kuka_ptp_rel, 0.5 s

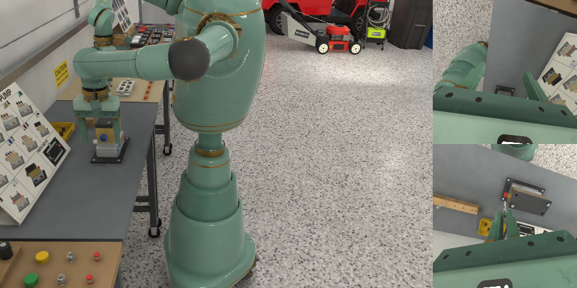R joints 115 22 -114 113 -100 82 -136, 375 -68 1111, -1 -1 -100, -29 96 0, 9. L joints 106 66 -114 115 -118 92 -81, 398 328 1070, 0 0 -100, 98 -21 0, 77. Torso joints 439. Base. Camera 331 1276 1567, -24 -84 -49, -97 25 4

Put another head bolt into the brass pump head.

R: PTP_REL {A1 -1.07, A2 -5.84, A3 0.87, A4 -1.32, A5 0.05, A6 -1.46, A7 -11.66}
R: GRIP(0.0)
L: PTP_REL {A1 0.01, A2 -0.07, A3 0.01, A4 0.03, A5 -0.02, A6 0.03, A7 0.08}
